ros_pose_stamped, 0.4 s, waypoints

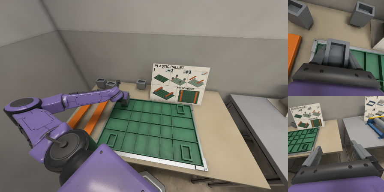R 300 -474 257, 84 37 -39, 43 -90 5, 94. L 466 465 79, 59 29 -75, 43 -90 0, 60. Base. Head 34 46. Camera 117 46 623, 58 39 -72, 56 -83 0
right_pose: {position: {x: 0.3000, y: -0.4736, z: 0.2571}, orientation: {x: -0.811, y: -0.196, z: -0.543, w: 0.100}}
right_gripper: {position: 0.0940}
left_pose: {position: {x: 0.4655, y: 0.4645, z: 0.0794}, orientation: {x: -0.913, y: -0.207, z: -0.342, w: 0.079}}
left_gripper: {position: 0.0599}
base: {forward: 0.0000, left: 0.0000, turn_left: 0.000}
head: {pan: 0.599, tilt: 0.800}

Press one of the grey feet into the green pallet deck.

right_pose: {position: {x: 0.2998, y: -0.4738, z: 0.2570}, orientation: {x: -0.811, y: -0.196, z: -0.543, w: 0.100}}
left_pose: {position: {x: 0.4656, y: 0.4645, z: 0.0713}, orientation: {x: -0.913, y: -0.207, z: -0.343, w: 0.078}}
left_gripper: {position: 0.0500}
